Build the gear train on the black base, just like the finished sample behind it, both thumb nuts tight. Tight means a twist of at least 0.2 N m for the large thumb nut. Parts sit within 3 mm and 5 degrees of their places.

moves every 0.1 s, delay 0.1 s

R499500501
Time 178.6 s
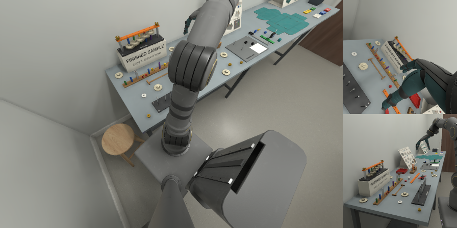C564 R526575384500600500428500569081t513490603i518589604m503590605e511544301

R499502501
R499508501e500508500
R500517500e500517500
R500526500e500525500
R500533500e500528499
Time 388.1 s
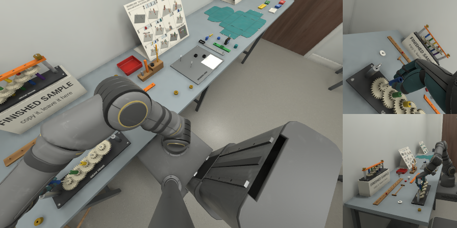C564 R401611239502600501424501565006t513529604i520549605m505547606e476549279

hold
hold
hold
R500508501
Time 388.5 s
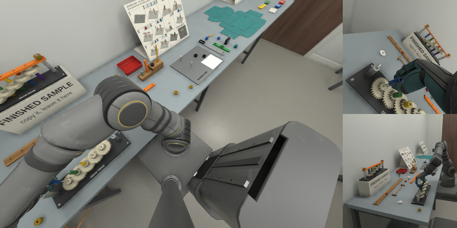C564 R401611239502600501424501565006t513529604i520549605m505547606e476549279

R500517501
R501525501
R501525501
R501520501
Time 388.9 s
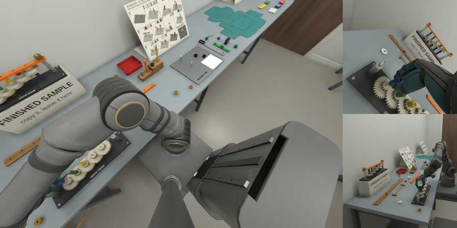C564 R401617239502600501424501565006t513529604i520549605m505547606e475550279

R500514501
hold
hold
hold
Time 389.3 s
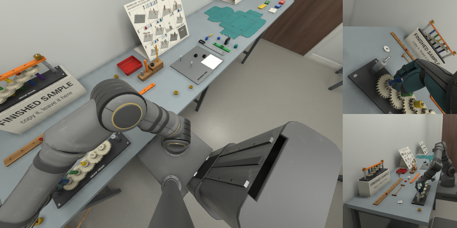C564 R401621239502600501424501565006t513529604i520549605m505547606e474550278

hold
Rt500505498m500497499
Rt500502500i500499500m500499500
R501498501t500499500i500501500m500501500
R501495501t500499500i500502500m500501500
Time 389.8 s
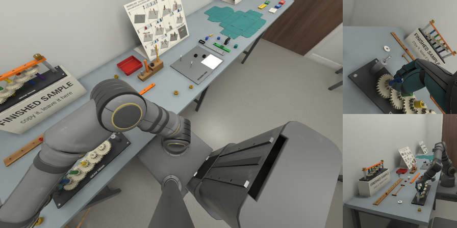C564 R401621239502600501424501565008t513528605i520550605m505547606e474550278

R501481501t500498500i500502500m500502500
R498467503t500498500i500503500m500503500
R488461511500496501500t500495500i500506500m500507499
R476465520500492501500t500494500i500506500m500509499
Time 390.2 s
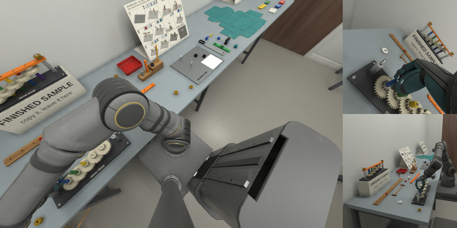C564 R400613239502600501423501564014t513526605i520553605m505551606e476549279

R462479531500489501500
R452495538500488500500m500504500
R447507543500487500500t500499500e478512519
R444512545500487501500e474516521
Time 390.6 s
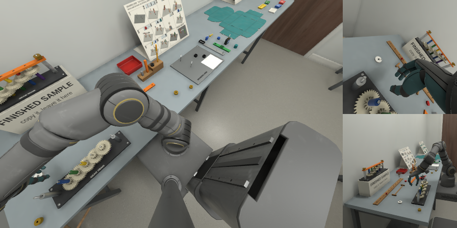C564 R389609248502600501417501556024t513521605i520557605m505558605e475549281

R444514546500487501500
R444515546499487501500
R444515546499487501500
R443515546499487502500
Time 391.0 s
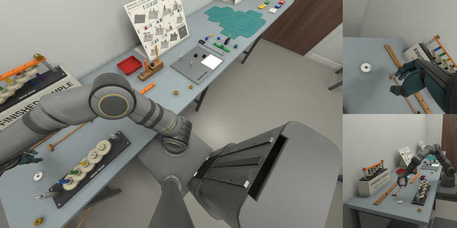C564 R370614262502600501409501542024t513521605i520558605m505558605e464557289

R443515546500487502500
R444517545500487502500
R452523540500488502500
R462530532500489501500
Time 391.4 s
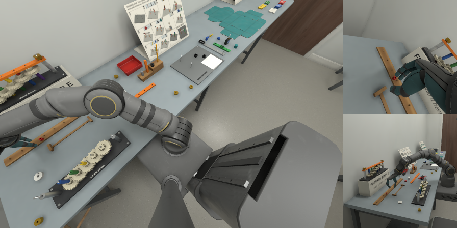C564 R353619275501600500404501529024t513521605i520558605m505558605e454569293

R476529521500492501500
R487523511
R495513505
hold
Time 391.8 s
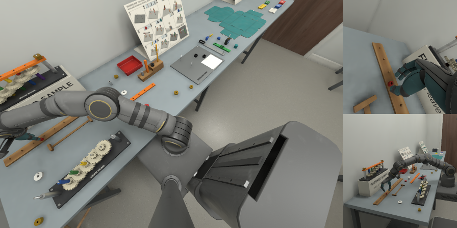C564 R347626280500600500403500523024t513521605i520558605m505558605e450575294

hold
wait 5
R501499500
hold
hold
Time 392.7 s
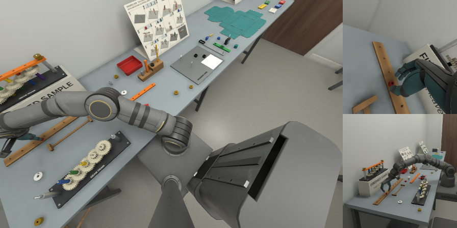C564 R347627280500600500403500523024t513521605i520558605m505558605e449576295

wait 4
R500509501499495500500
R500518501499491500500
R501519502499491500500
Re500505509
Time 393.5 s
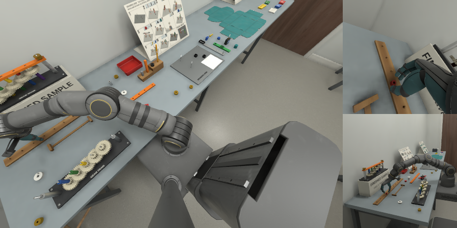C564 R347631281500600500401500516024t513521605i520558605m505558605e449577297

R501505501
hold
hold
hold
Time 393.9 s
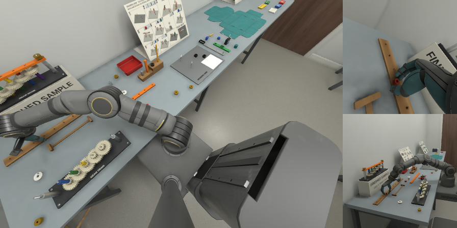C564 R347632281500600500401500514024t513521605i520558605m505558605e449578298

Rt500504500i500498500m500497500
Rt500506500i500495500m500495500
hold
Rt500505500i500495500m500495500
Rt500505500i500495500m500495500
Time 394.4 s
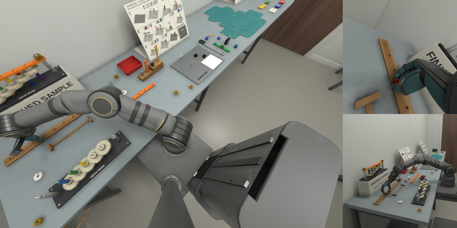C564 R347632281500600500401500514014t513526605i520553605m505553605e449578298

Ri500495500m500495500
Rt500505500i500495500m500495500
Rt500501500i499499500m500499500
Rt500506498i499498499m500498499
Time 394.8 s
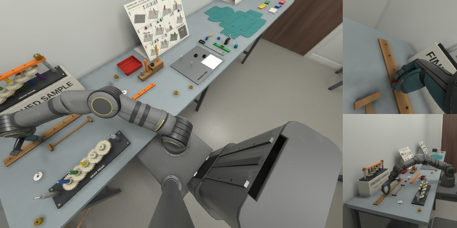C564 R347632281500600500401500514008t513528605i521549606m506549606e449578298

Rt501510496i499497498m500497497
R501498501t501512495i499495498m499495497
R501493501t501510496
R502485501500501500500t500510497i499494498
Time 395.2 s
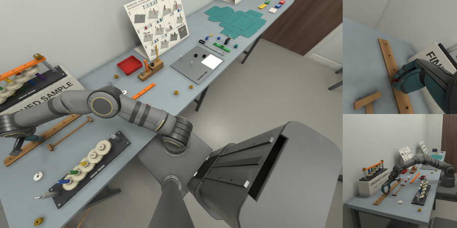C564 R347632281500600500401500514006t513531604i520549605m505549605e449578298

R508470501500508500500m500495498
R517456502500515500500
R530449503500522500500
R542448505500525500500
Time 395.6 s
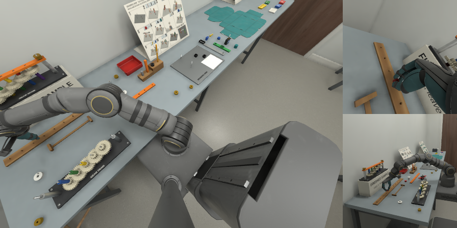C564 R351621281500600499403500526005t513531604i521549605m505549605e453571296

R550451506500527500500
R554454506500527500500e541457493
R552466506501527499500
R547479505501525499500
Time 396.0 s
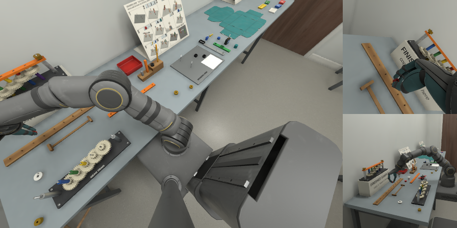C564 R366607282499600500414499551005t513531604i521549605m505549605e465557294

R533494504500518499500
R519503503
R508506502
R503504501
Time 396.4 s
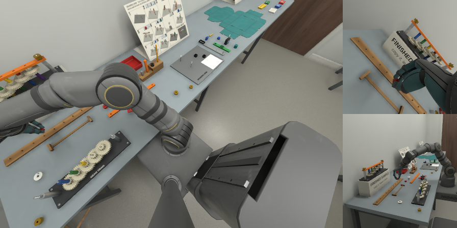C564 R373606283499600500423500564005t513531604i521549605m505549605e470553293

hold
hold
Rt499509497
hold
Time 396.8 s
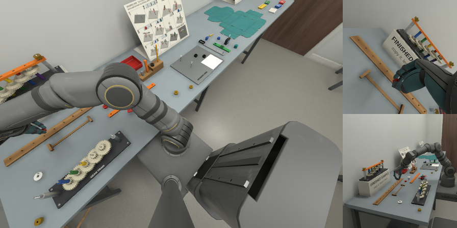C564 R374607283500600500423500564005t513531604i521549605m505549605e471553292

hold
hold
B497499500
B488496500
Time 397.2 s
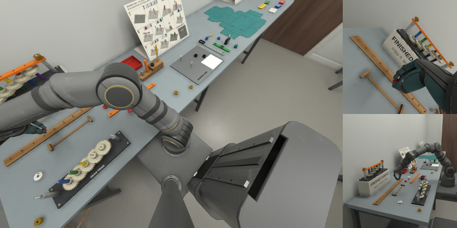C564 R374607283500600500423500564005t513531604i521549605m505549605e470553292

B475491500
B461487501
B451483501
B444481501
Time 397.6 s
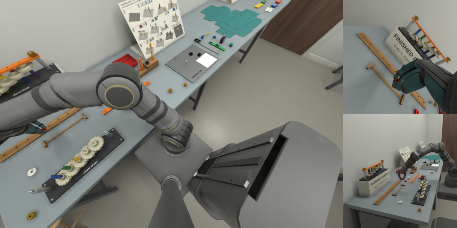C564 R380609280500600500423500564005t513531604i521549605m505549605e477555289

B440479501
B439480501
B443481501
B451483501
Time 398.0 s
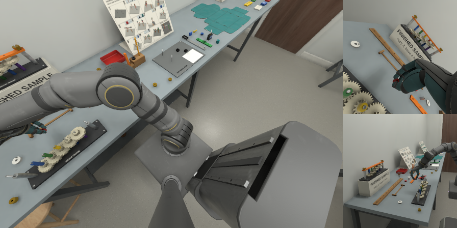C564 R380602282500600500425500566005t513531604i521549605m505549605e476548290

B461486501
B473491501
B486496500
hold
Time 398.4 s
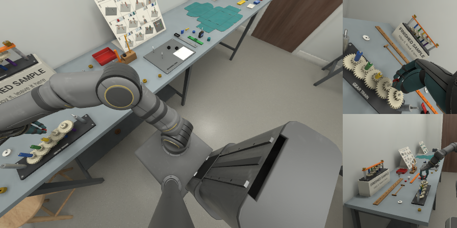C564 R374608285500600500424500565005t513531604i521549605m505549605e470554293

hold
hold
hold
R500507504
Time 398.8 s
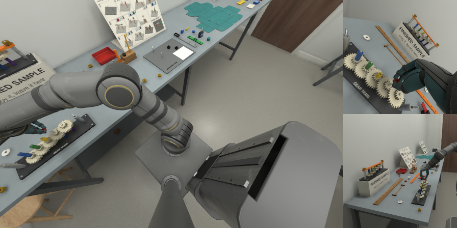C564 R373608285500600500424500565005t513531604i521549605m505549605e470554294

R499513507500501500500
R499513507
R500508505
hold
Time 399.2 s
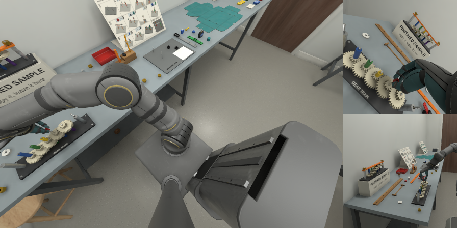C564 R373612287500600500425500566005t513531604i521549605m505549605e469555294

hold
Rt498508497
hold
hold
